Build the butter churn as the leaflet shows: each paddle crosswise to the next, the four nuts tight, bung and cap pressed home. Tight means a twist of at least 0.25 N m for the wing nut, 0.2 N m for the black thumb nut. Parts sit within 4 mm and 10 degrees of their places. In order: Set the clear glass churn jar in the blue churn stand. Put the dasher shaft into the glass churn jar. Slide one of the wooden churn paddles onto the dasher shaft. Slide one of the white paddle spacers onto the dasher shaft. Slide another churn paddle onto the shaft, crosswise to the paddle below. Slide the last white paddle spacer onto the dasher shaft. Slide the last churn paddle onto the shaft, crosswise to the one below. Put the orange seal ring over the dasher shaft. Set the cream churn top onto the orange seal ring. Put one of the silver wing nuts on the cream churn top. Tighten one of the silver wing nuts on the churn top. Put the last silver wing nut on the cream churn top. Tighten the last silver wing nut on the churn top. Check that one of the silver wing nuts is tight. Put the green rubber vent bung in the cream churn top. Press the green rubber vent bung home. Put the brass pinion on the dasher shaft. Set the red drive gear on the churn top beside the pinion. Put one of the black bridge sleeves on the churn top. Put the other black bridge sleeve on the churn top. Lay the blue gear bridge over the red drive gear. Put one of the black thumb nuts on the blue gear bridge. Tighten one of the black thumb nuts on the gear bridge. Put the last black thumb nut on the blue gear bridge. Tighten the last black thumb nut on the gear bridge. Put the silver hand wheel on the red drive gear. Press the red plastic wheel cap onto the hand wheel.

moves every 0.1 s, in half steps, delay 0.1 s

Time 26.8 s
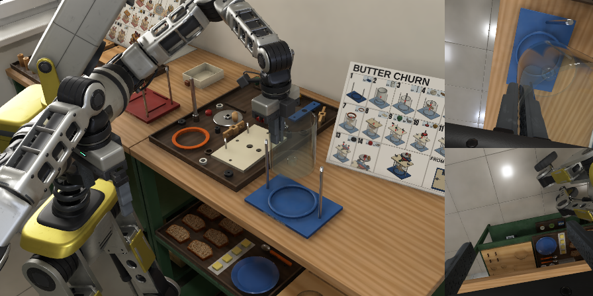C535 R437656437500600500429500570110e404629380 L521683510501600500573499568005e489615573

L500562500
L500562500
L501560498
L501546498
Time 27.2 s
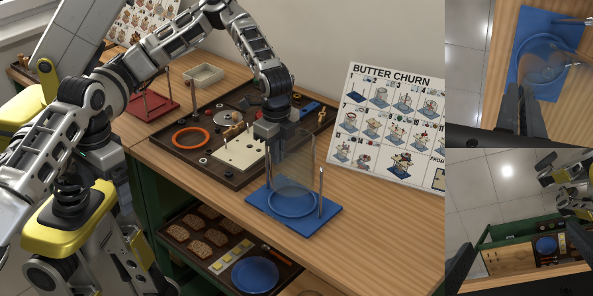C535 R437656437500600500429500570110e404629380 L521698510501600500573499568005e492620572

L503530499
L500512500
hold
hold
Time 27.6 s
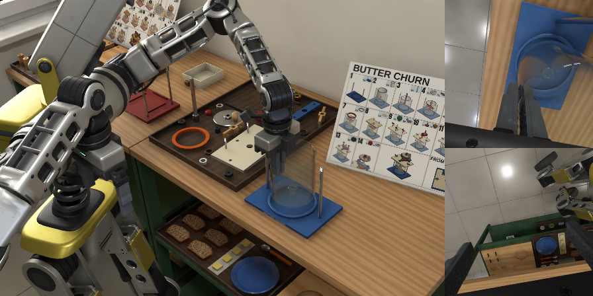C535 R437656437500600500429500570110e404629380 L521702510501600500573499568005e493621571

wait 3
L499496502
L499500504
L498502506
L498504506
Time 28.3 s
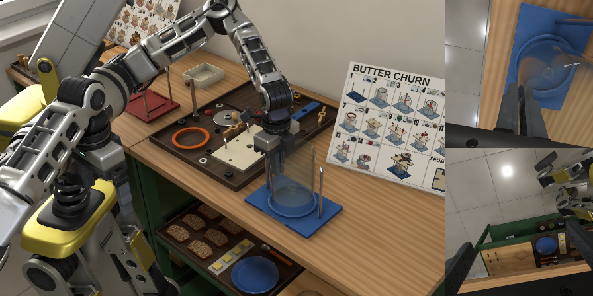C535 R437656437500600500429500570110e404629380 L521703510501600501573499568005e493622571

L499506504
L497506503
L495506502
L497504503
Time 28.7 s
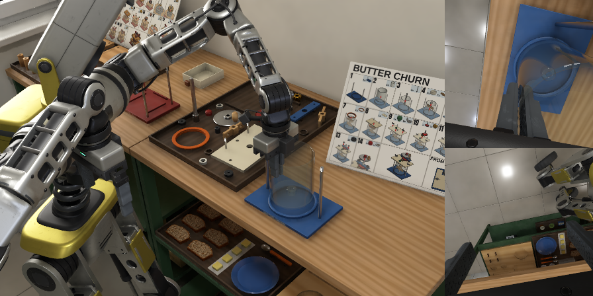C535 R437656437500600500429500570110e404629380 L520705511501600500573499568005e493622572

L499504502
L500504500
L501504498
L500504500
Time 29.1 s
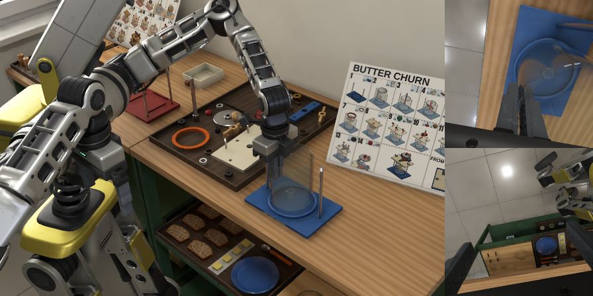C535 R437656437500600500429500570110e404629380 L520707511501600500573499568005e494623571

L499504502
L499504502
L499502502
L501506503
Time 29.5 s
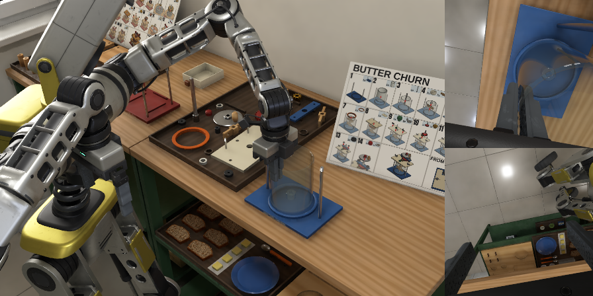C535 R437655437500600500429500570110e404629380 L520708511501600501573499568005e494623571

L501510503
L502496501
hold
L500496500
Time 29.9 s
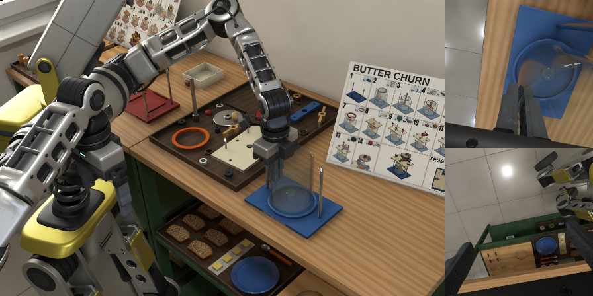C535 R437656437500600500429500570110e404629380 L520708511500600501573499568005e494623571

hold
hold
L500496500
hold
hold
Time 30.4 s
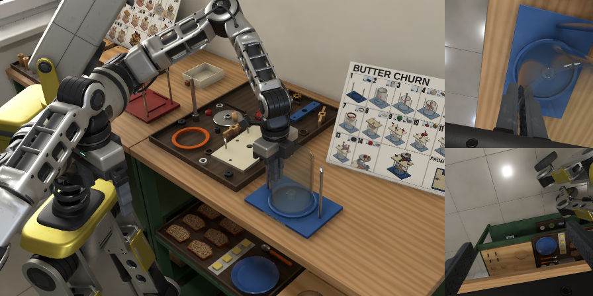C535 R437656437500600500429500570110e404629380 L520708511501600501573499568005e494623571

L501494498
L503494497
L504494495
hold
L501498498
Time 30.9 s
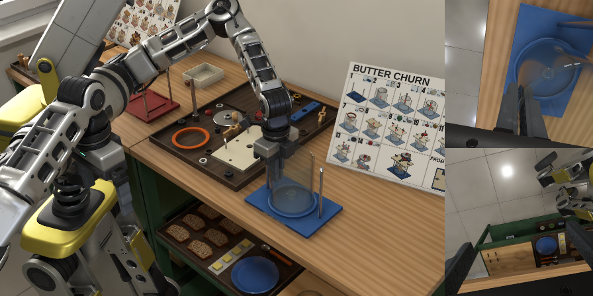C535 R437656437500600500429500570110e404629380 L520708510500600500573499568005e494623571

L501500498
L503502499
L502502501
L499502502
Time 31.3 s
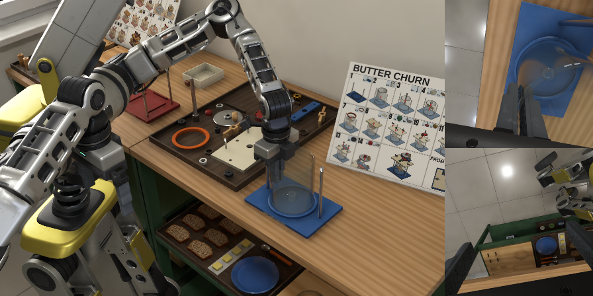C535 R437656437500600500429500570110e404629380 L521709510501600500573499568005e494624570

L497502501
L500502500
L500504500
L500504500
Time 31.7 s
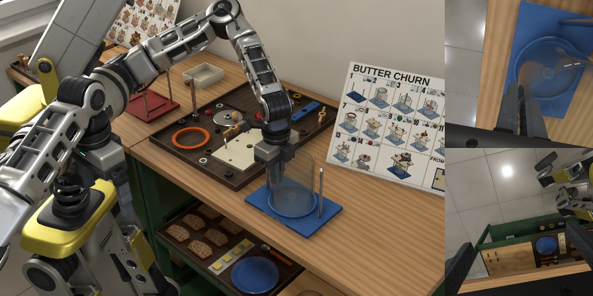C535 R437656437500600500429500570110e404629380 L521711510501600500573499568005e495625570

L500504500
L500506500
L500496500
hold
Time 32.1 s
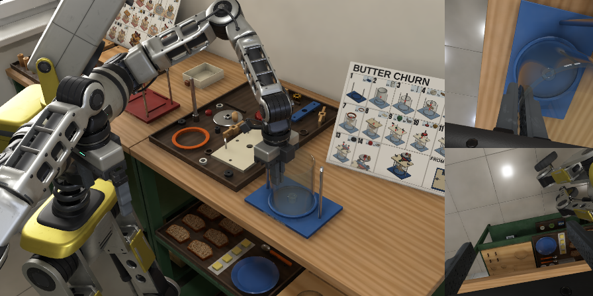C535 R437656437500600500429500570110e404629380 L521711510501600501573499568005e495624570

hold
hold
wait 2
L500500500500500500521
L500502500
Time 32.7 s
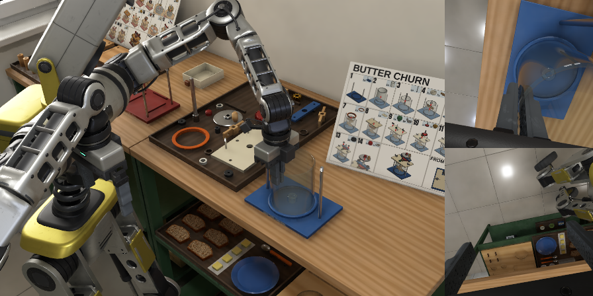C535 R437655437500600500429500570110e404629380 L521711510501600500573499568010e495625570

hold
L500504500
hold
hold
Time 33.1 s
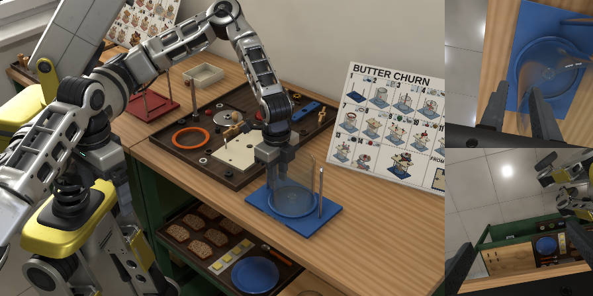C535 R437656437500600500429500570110e404629380 L521711510501600501573499568026e495625569

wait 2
L497480501500498500504
L497460501500498500503
L499440502
L499428504499500502500
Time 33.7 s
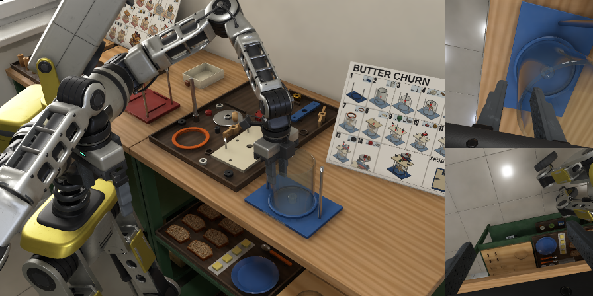C535 R437656437500600500429500570110e404629380 L520705510501600501572499569029e493621571

L494428517499494502500
L486438533500486500506
L479454552500480500500
L474464565499474502500
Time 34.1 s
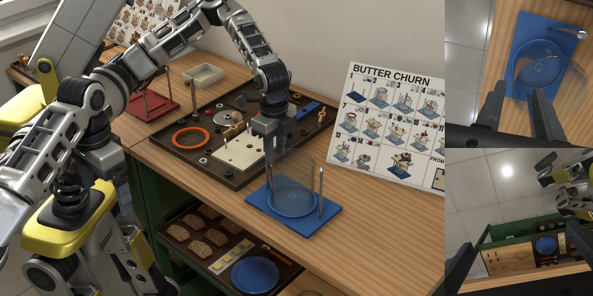C535 R437656437500600500429500570110e404629380 L518690516501600500567500574035e487616580

L473468573499470502500
L474470578502470501505
L475472580502470501500
L476472578500470500503e454526573
